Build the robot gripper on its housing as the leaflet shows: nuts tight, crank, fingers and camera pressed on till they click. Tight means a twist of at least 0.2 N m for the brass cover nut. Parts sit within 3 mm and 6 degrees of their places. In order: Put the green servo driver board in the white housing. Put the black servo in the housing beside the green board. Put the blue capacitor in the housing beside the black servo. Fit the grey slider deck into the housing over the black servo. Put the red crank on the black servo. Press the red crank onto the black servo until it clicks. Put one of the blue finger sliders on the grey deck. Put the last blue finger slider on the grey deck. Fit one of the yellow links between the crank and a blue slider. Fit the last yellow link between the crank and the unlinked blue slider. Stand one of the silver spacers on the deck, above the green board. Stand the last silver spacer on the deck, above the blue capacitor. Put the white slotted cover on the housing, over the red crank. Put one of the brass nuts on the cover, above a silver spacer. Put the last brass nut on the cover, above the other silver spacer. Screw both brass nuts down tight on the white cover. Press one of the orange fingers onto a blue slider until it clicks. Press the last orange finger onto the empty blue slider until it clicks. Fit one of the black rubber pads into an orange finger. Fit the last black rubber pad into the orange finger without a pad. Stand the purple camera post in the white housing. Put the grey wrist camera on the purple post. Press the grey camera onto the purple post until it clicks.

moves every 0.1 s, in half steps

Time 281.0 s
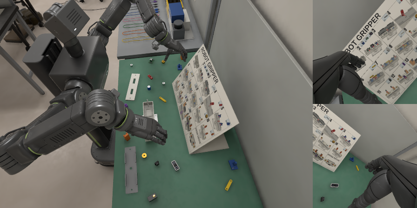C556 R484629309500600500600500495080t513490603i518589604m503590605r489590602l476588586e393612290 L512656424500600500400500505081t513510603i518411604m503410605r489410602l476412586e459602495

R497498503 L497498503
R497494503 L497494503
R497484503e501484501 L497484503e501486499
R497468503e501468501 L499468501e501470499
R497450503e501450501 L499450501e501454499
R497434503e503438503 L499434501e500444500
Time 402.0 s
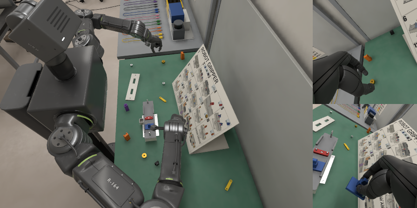C556 R505682341489599503532500595002t513528604i513548606m505537554r492535548l482535544e489617247 L487675465500600500417500444012t513478605i513443606m506464562r492466556l482467550e394625473

R378500632501440501500e578508626
R382508636501444501500e576514642
R385516639501450501500e567524657
R393526633501460501500e553534657
R404536622
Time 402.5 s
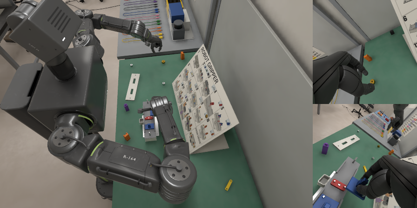C556 R482684369488599498495501600002t513528604i513548606m505537554r492535548l482535544e503620273 L487675466500600500417500444012t513478605i513443606m506464562r492466556l482467550e394625473

R424544597503486500500
R445546567
R466542537
R482532518
R492520506
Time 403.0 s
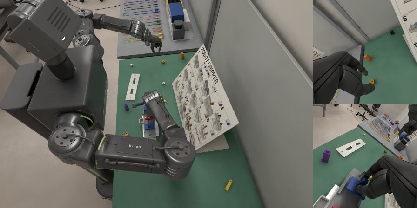C556 R474692380488599499491500600002t513528604i513548606m505537554r492535548l482535544e505629288 L487675465500600500417500444012t513478605i513443606m506464562r492466556l482467550e394625473

R496510501
hold
hold
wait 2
R499504499501502501500
R499508499503502500500
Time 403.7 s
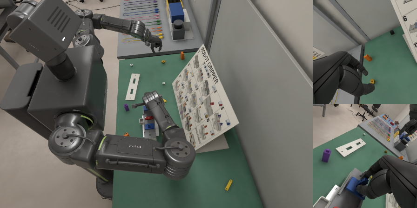C556 R473693380488599499491500600002t513528604i513548606m505537554r492535548l482535544e505630289 L487675465500600500417500444012t513478605i513443606m506464562r492466556l482467550e394625473

R499512499
R500512497503502500500
R500510497
R499510499
R499508499
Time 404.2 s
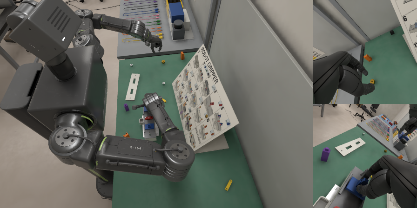C556 R474696380488599501493499600002t513528604i513548606m505537554r492535548l482535544e504633288 L487675465500600500417500444012t513478605i513443606m506464562r492466556l482467550e394625473

R497508497
R497508497
R497508497
R499508499
R499508499
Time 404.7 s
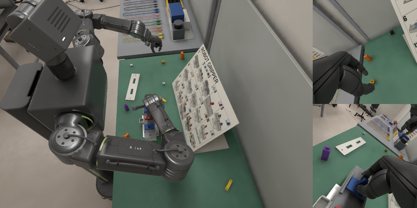C556 R474697380488599501493498600002t513528604i513548606m505537554r492535548l482535544e504634288 L487675465500600500417500444012t513478605i513443606m506464562r492466556l482467550e394625473

hold
hold
hold
hold
Rt500505499i501494498
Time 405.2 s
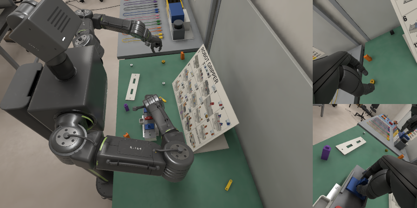C556 R474698380488599501493498600002t513528604i513548606m505537554r492535548l482535544e504634288 L487675465500600500417500444012t513478605i513443606m506464562r492466556l482467550e394625473

Rt500502500i500498500
Rt500499500i500501500
Rt500499500i500501500
Rt500498500i500502500
Rt500498500i499503500
R499494499t500496500i499504500
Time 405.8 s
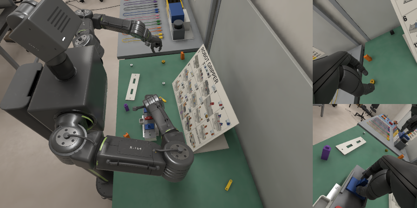C556 R474698380488599501493498600007t512525604i513552606m505537554r492535548l482535544e504634288 L487675465500600500417500444012t513478605i513443606m506464562r492466556l482467550e394625473

R497486497t500498500i499505500m500499502r500500502l500500501
R497474497m500498503l501498503
R497462497m500500506r500499505
R499446499l500499502
R501434499m500500503r500499504l500500501
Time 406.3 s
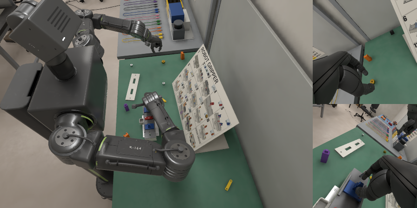C556 R474692380488599501493498600010t512523604i512556606m505536560r492534553l482533547e504631288 L487675465500600500417500444012t513478605i513443606m506464562r492466556l482467550e394625473

R513444499m500500502l500500501
R524460498m500500502l500500501e506458497
R524480498l500500501
Rl500500501
Rm500501501l500500501
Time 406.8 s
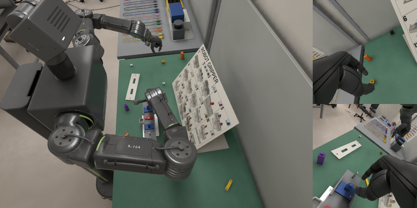C556 R477686380488599501493498600010t512523604i512556606m506536562r492534555l482533548e505625287 L487675465500600500417500444012t513478605i513443606m506464562r492466556l482467550e394625473

Rl500500502
hold
hold
R497494486500492500500t500497500i500502499
R496490473500482497500
R496486462500462497500
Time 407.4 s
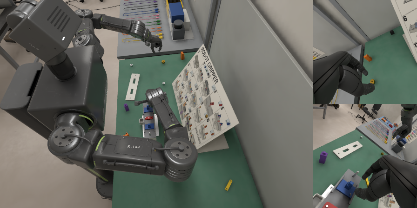C556 R477686379488599500490499599013t512521604i512557605m506537562r492534555l482533550e505624286 L487675466500600500417500444012t513478605i513443606m506464562r492466556l482467550e394625473

R496486456500444494500i500501500
R496486456500430494500
R496486456503422494500
R496486459503416494500
R493488459504414496500
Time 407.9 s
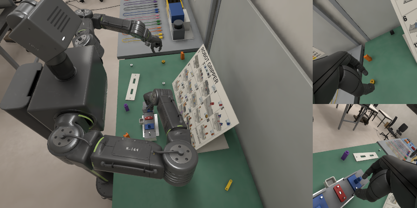C556 R477683370494600496446500584014t512520604i512558605m506537562r492534555l482533550e505621283 L487675465500600500417500444012t513478605i513443606m506464562r492466556l482467550e394625473

R494490460504412496500
R493492459503412497500
R494494460504412499500
R494496458504412499500e503508523
R494500458506412497500e504494527
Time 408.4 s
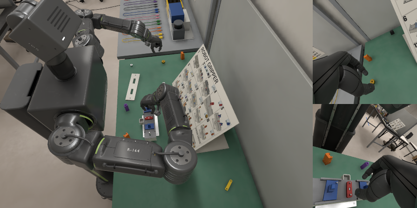C556 R476682364498600497412500547014t512520604i512558605m506537562r492534555l482533550e505625284 L487675465500600500417500444012t513478605i513443606m506464562r492466556l482467550e394625473

R494504455506414497500e507466535
R496512456504420499500e507454538
R496520459504428499500e507446538
R497526469503446500500e504466533
R497530477501466499500
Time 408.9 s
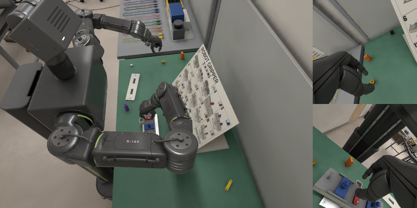C556 R476685356500600500400500496014t512520604i512558605m506537562r492534555l482533550e506618290 L486675466500600500417500444012t513478605i513443606m506464562r492466556l482467550e394625473

R499522484500482500500
R499514490
hold
hold
hold
hold
